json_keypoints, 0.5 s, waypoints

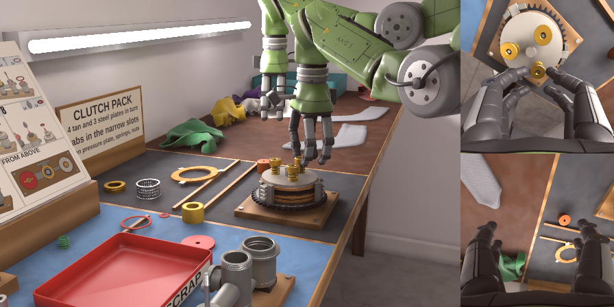R 455 -338 141, 1 0 -100, -12 99 0, 126, tips 18 -74 147, 18 74 147, -18 74 147, -18 -74 147. L 337 -88 103, 0 0 -100, 46 -89 0, 27, tips 18 21 146, 18 -22 146, -18 -20 146, -18 19 146. Base. Camera 247 833 391, 25 -92 -29, -96 -26 -1
{"right": {"points": [454.4, -338.3, 261.3, 464.0, -410.7, 141.2, 446.2, -265.7, 141.3], "thumb": [18.4, -73.8, 146.7], "index": [18.4, 73.7, 146.7], "middle": [-18.4, 73.7, 146.7], "ring": [-18.4, -73.7, 146.7]}, "left": {"points": [336.8, -88.5, 222.5, 347.5, -108.6, 102.4, 326.2, -67.2, 102.6], "thumb": [18.2, 21.0, 146.4], "index": [18.4, -21.6, 146.4], "middle": [-18.4, -19.8, 146.1], "ring": [-18.4, 19.3, 146.0]}, "base": [0.0, 0.0, 0.000]}

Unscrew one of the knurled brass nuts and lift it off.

{"right": {"points": [455.7, -338.0, 260.3, 464.1, -410.9, 140.5, 447.3, -265.8, 140.2]}, "left": {"points": [334.4, -80.6, 222.5, 334.4, -92.8, 102.5, 335.1, -67.6, 102.6], "thumb": [18.2, 11.6, 144.9], "index": [18.4, -9.4, 143.6], "middle": [-18.4, -7.1, 143.6], "ring": [-18.4, 6.8, 143.5]}, "base": [-0.1, 0.0, 0.000]}
